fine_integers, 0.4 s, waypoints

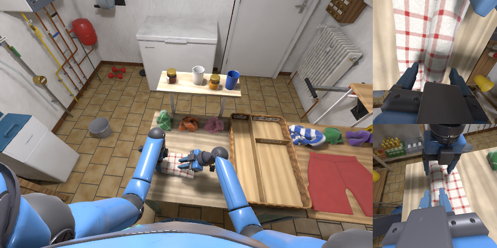R 419 65 123, 0 77 -64, 100 0 0, 23. L 438 184 61, -21 0 -98, -98 0 21, 80. Base. Head 6 54. Camera 103 7 918, 58 6 -81, 10 -99 0
41856,6478,12301,-17004,-17056,-7947,2332,43828,18436,6060,21140,-21134,-2218,7965,0,0,0,1003,9459

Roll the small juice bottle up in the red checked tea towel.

41840,6474,12303,-17009,-17059,-7951,2332,42971,18494,6106,22499,-22489,638,7965,2,-4,0,1003,9460
